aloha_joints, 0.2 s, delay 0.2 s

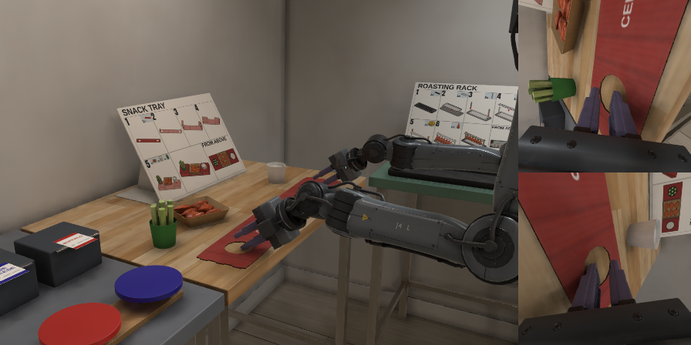R joints 1 7 -7 95 2 -41 98, 606 -243 24, 82 0 -57, 57 0 82, 18. L joints 0 25 -22 100 6 -42 118, 580 250 26, 82 0 -57, -57 0 -82, 18. Torso joints 498. Base. Camera 69 1076 461, 48 -83 -28, -87 -50 -1
[0.007, 0.432, -0.380, 1.742, 0.102, -0.725, 2.063, 0.19, 0.014, 0.121, -0.119, 1.657, 0.033, -0.707, 1.716, 0.19, 0.498, 0.000, 0.000, 0.000]

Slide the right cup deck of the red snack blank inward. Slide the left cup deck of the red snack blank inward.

[-0.044, 0.462, -0.397, 1.784, 0.139, -0.715, 2.069, 0.19, -0.067, 0.135, -0.127, 1.729, 0.050, -0.700, 1.720, 0.19, 0.498, 0.000, 0.000, 0.000]
